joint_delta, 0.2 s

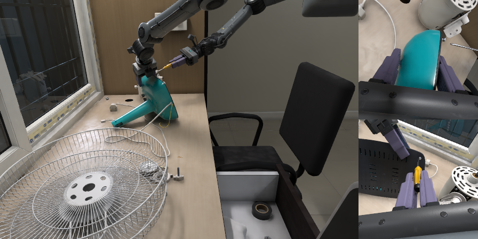R joints 77 5 -127 64 20 -6 -104, 641 160 215, 52 79 -32, 85 -42 33, 12. L joints 79 43 -111 56 -24 28 -85, 691 320 167, 41 -50 -76, -47 -83 29, 61. Torso joints 486. Base. Camera -49 1216 461, 49 -78 -40, -85 -52 -3

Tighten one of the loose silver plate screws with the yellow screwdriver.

R497495502484493511506488 L492499498492505513493463
